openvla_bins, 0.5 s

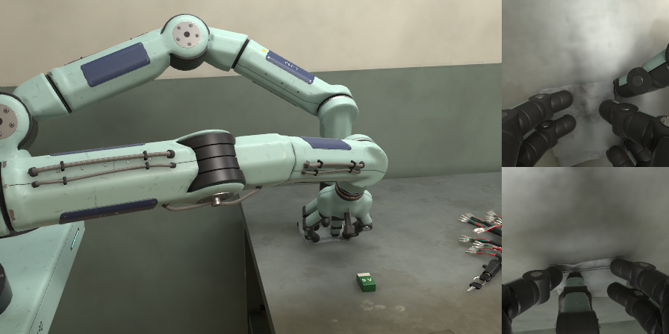R 185 147 1339, -8 57 82, -100 -8 -4, 51, tips 0 -37 176, 15 37 178, -15 37 178. L 195 132 1387, 3 94 35, 1 35 -94, 27, tips 0 27 176, 15 -23 178, -15 -22 178. Camera 606, -3 -95 -32

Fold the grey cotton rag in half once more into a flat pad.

128 128 128 128 128 128 89 128 128 128 128 128 129 128 128 128 129 126 135 127 128 128 12 128 121 126 128 133 127 128 133 127
